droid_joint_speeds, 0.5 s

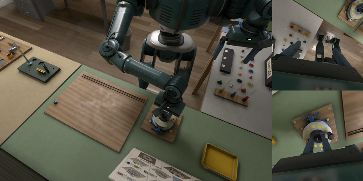R joints 68 9 -77 78 -113 94 88, 477 9 75, 0 0 -100, -38 -93 0, 26. L joints 98 65 -72 139 -68 103 -102, 279 221 277, 0 0 -100, 0 -100 0, 110. Torso joints 405. Base. Camera 802 -73 681, -58 -10 -81, -19 98 2

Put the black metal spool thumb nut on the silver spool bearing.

[-0.13, -0.03, 0.18, 0.01, -0.17, 0.12, 1.69, 0.87, 0.00, 0.00, 0.00, 0.00, 0.00, 0.00, 0.00, 0.00, 0.000, 0.000, 0.000, 0.000]
